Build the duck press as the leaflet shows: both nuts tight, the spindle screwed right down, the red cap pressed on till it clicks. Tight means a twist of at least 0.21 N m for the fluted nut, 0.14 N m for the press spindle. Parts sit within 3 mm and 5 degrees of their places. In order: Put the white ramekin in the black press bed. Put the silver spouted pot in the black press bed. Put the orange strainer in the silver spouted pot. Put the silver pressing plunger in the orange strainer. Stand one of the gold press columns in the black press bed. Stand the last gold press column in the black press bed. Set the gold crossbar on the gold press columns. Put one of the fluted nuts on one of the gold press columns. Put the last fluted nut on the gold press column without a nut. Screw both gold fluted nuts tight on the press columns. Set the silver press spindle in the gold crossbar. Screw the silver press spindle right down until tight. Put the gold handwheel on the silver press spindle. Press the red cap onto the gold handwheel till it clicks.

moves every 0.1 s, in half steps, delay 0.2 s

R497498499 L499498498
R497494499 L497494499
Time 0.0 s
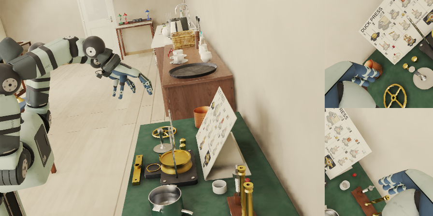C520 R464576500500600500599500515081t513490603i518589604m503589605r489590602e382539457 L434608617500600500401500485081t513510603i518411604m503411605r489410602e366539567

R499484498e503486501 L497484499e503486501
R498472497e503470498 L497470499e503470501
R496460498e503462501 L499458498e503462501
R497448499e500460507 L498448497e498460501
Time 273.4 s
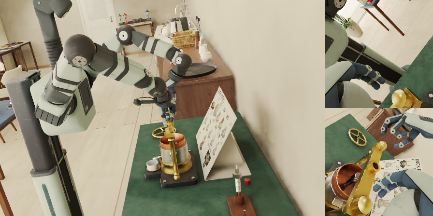C520 R486618530500600500528500596044t513511604i520568605m506568605r491534556e435529471 L487615580500600500599500489044t513489605i520433605m506432605r492466556e452538601

L497500507
R498498504
hold
hold
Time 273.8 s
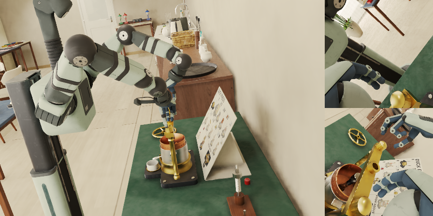C520 R487618531500600500528500596044t513511604i520568605m506568605r491534556e435529472 L487616581500600500599500489044t513489605i520433605m506432605r492466556e452538601

hold
R498510501
R498522501
R498526501
R498524501
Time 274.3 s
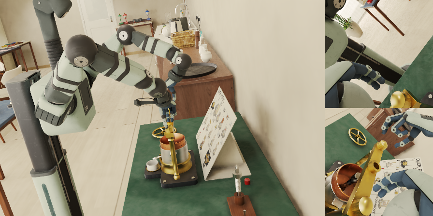C520 R487621531500600500528500596044t513511604i520568605m506568605r491534556e436530472 L487616581500600500599500489044t513489605i520433605m506432605r492466556e452538601

R497514499
hold
hold
hold
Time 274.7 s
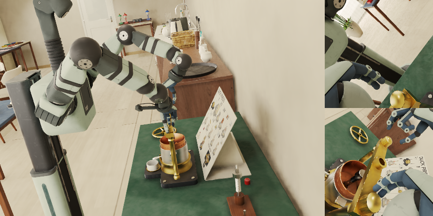C520 R487625531500600500528500596044t513511604i520568605m506568605r491534556e438532472 L487616581500600500599500489044t513489605i520433605m506432605r492466556e452538601

Rt500502500i500498500m500499500 L497500502
Rt500505500i500495500m500495500
hold
Rt500505500i500495500m500495500
Rt500504500i500496500m500496500
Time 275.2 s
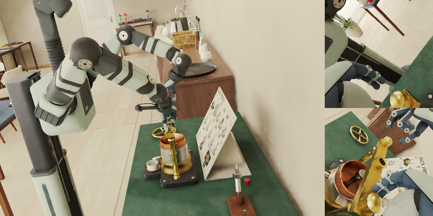C520 R487624531500600500528500596037t513514604i520564605m506564605r491534556e438532472 L487616581500600500599500489044t513489605i520433605m506432605r492466556e452538601

Rt500504500i500496500m500496500
Rt500504500i500496500m500496500
Rt500504500i500496500m500496500
Rt500504500i500501500m500496500
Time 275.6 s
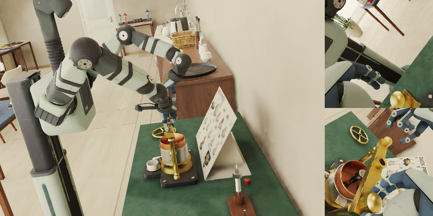C520 R487624531500600500528500596028t513519604i520560605m506559605r491534556e438532472 L487616581500600500599500489044t513489605i520433605m506432605r492466556e452538601

R498500501t500504500m500501500
Rt500511497i499494499m499495498r500500499
Rt501520493i498489497m499490496r500500497
R497498502500504500500t501519494
R497498502500530500500t502521493i498489497m500489496
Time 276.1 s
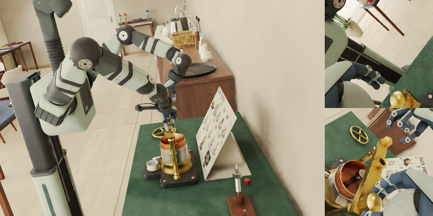C520 R487625531500600500528500596023t513523604i520558605m505558605r491534554e438532472 L487616581500600500599500489044t513489605i520433605m506432605r492466556e452538601

R497498502500554500500i499489497r500500498
R498498501500540500500t504523491i499488497m500488495r500500498
R500498500500514500500t506526490i498488497m499486495r500500498
Rt508529487i498487496m499484493r500500498
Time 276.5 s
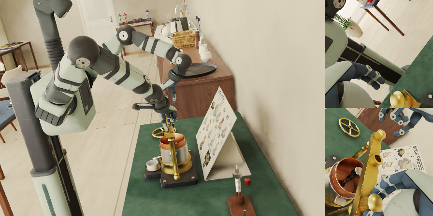C520 R486625531500600500552500586021t509523604i521556604m506558605r491534551e436530472 L486616581500600500599500489044t513489605i520433605m506432605r492466556e452538601

Rm499483493r500501498
R500498500499504498500i497487496r500501498
R500498500499524498500t508529487r500501498
R500498500500542500500
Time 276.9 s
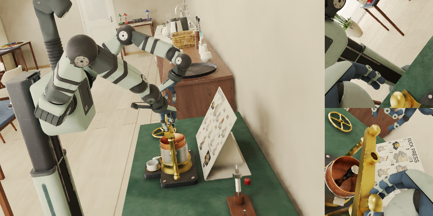C520 R486625531500600500553500584021t510524604i521556605m506558605r491535549e436530473 L487616581500600500599500489044t513489605i520433605m506432605r492466556e452538601

R500498500500532500500
Rt513529487r500501499
hold
hold
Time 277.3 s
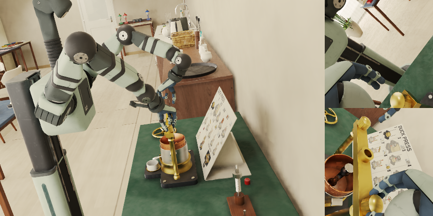C520 R486625532500600500569500573020t506524603i521555605m507558605r491535548e435528475 L486616582500600500599500489044t513489605i520433605m506432605r492466556e452538601

R502498496499528498500t515530486m498482492e501494512
R501498497499548498500
R497498502500534500500i497485495m498485494
hold
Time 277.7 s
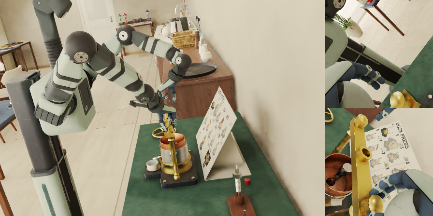C520 R487625531501600500578499562019t510524603i520557605m506556604r491536547e435526477 L487616581500600500599500489044t513489605i520433605m506432605r492466556e452538601

hold
Rt514529486i497484494m500488494
Rt511522491i498488496m500491496
Rt504508498i499496499m500497499
Rt500499500i499500500m500501500
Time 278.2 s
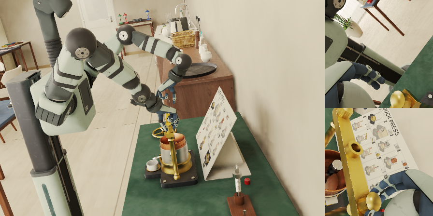C520 R487625531501600500584499555019t509524603i521557605m504555604r491536547e435525478 L487616581500600500599500489044t513489605i520433605m506432605r492466556e452538601

Ri500501500
Rt501500500i500501500m500501500
Rt501500500i500501500
Rt501498500i500503500m500502500
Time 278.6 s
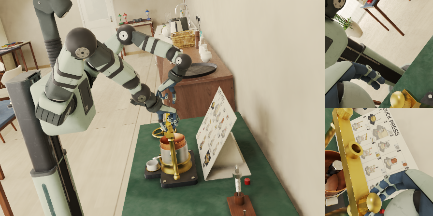C520 R486624531501600500584499555024t508522604i521559605m504557604r491536547e435525479 L487616581500600500599500489044t513489605i520433605m506432605r492466556e452538601

Rt502492500i500506500m500507500r500499502
Rt504488500i500509500m501512500r500499504
Rt503491501m501509501r500499504
Ri499503500m501504501r500499505
Rt501499500r500499504
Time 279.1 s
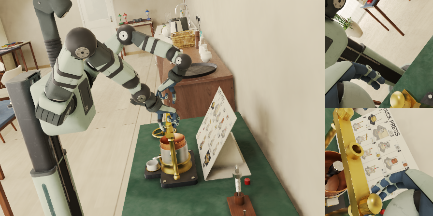C520 R486624531501600500584500555041t511513604i521566605m505566605r491535550e435525479 L487616581500600500599500489044t513489605i520433605m506432605r492466556e452538601

R497496499r500499504
R497482499t501501500
R497468499
R497460502
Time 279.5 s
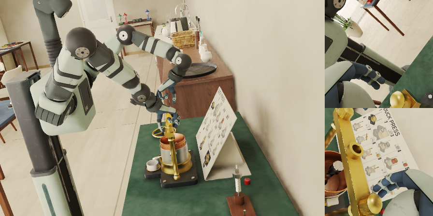C520 R486624531500600500584500555045t512511604i520568605m505568606r491534555e434524479 L487616581500600500599500489044t513489605i520433605m506432605r492466556e452538601

R497462502
R497476502
hold
hold
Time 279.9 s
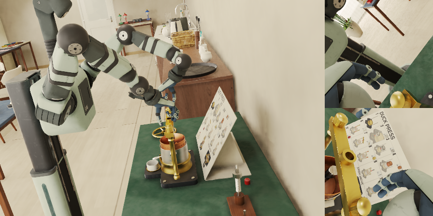C520 R486616531501600500584499555044t513511604i520568605m505568606r491534556e429521478 L486616581500600500599500489044t513489605i520433605m506432605r492466556e452538601

hold
R519502482t500498500i500502500m500501500 L503484505500484500500
R540506463500496500500t500496500i500503500m500503500 L510470510500470500500
R555510450500494500500i500503500 L512466514500464500500
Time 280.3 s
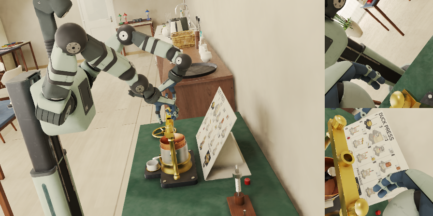C520 R487616531501600500584500555044t513511604i520568605m505568606r491534556e429522477 L487615581500600500600500491044t513489605i520433605m506432605r492466556e452538603

R566512440500494500500 L510466515500464500500
R569514434500492500500 L509464516500464500500
R570516433500492500500 L506464515500464500500
R566518438500494500500 L503466515500464500500
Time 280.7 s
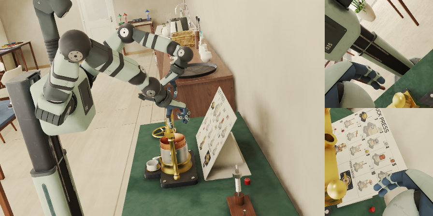C520 R500619519500600500581500558050t513508604i520571605m505571606r491534556e434529471 L490608584500600500598500519044t513489605i520433605m506432605r492466556e451536614

R565520436499494498500 L501468519500464500500
R565520439499492498500 L500470524500464500500
R565524439500492500500 L498470526500464500500
R564526442500494500500 L498472526500464500500
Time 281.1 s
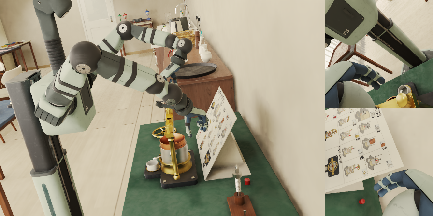C520 R516623504500600500578500563051t513508604i520571605m505571606r491534556e441538468 L491601588500600500589500545044t513489605i520433605m506432605r492466556e448534623

R566530440499494498500 L496472527500464500500
R566536445501494497500 L496474529500464500500
R561540451502494499500 L494478531500464500500
R546542464500494500500 L491480533500464500500
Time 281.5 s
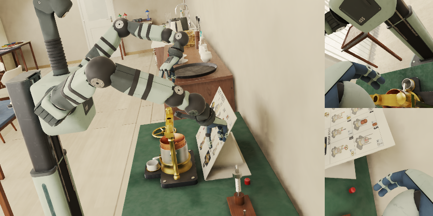C520 R531630491500600500574500567051t513508604i520571605m505571606r491534556e451553469 L491594594500600500573500568044t513489605i520433605m506432605r492466556e442531632

R528540481499496498500 L489482534500466500500
R512522492 L488484535500466500500
L488486535499464498500
L488488535499464498500
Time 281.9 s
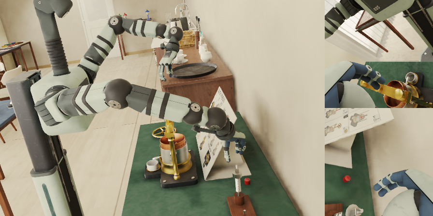C520 R541640484499600500571500570051t513508604i520571605m505571606r491534556e457568472 L489590602500600500549500587044t513489605i520433605m506432605r492466556e434528641

L489490537500464500500
L490494536501464502500e469502533
L493498536500464500500
L492498537502464499500
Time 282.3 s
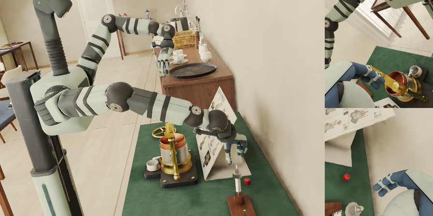C520 R541639484500600500571500570051t513508604i520571605m505571606r491534556e456568472 L488588609500600500525500597044t513489605i520433605m506432605r492466556e425526649

L492498537502464499500
L492498537500466500500
L493500536500464500500
L495504535500464500500
